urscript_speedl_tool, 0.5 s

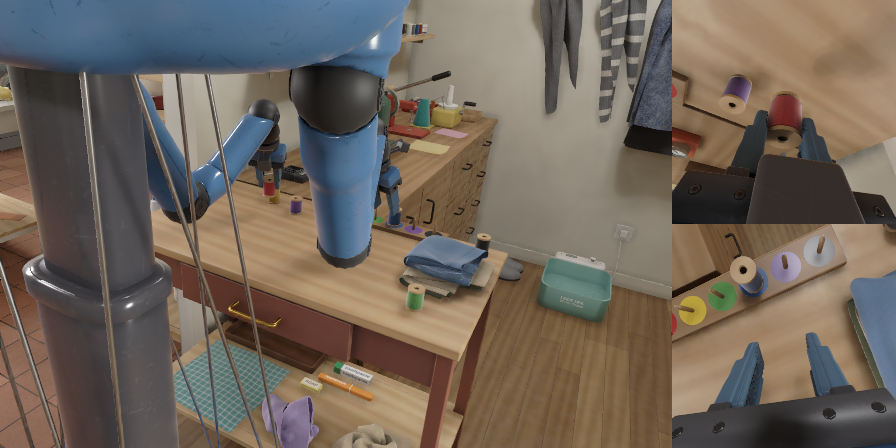R 158 483 1185, 28 90 33, 75 1 -66, 46. L -151 496 1334, 3 93 37, -100 0 9, 35. Base. Camera 1419, 3 42 91, 100 -7 0

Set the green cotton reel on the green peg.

speedl(in_tool([-0.177, 0.099, -0.072, -0.04, 0.10, 0.08]), a=5) # right
rq_move(131) # right
speedl(in_tool([-0.017, -0.092, -0.003, 0.06, 0.00, 0.11]), a=5) # left
rq_move(176) # left
set_base([0.000, 0.000, 0.000])
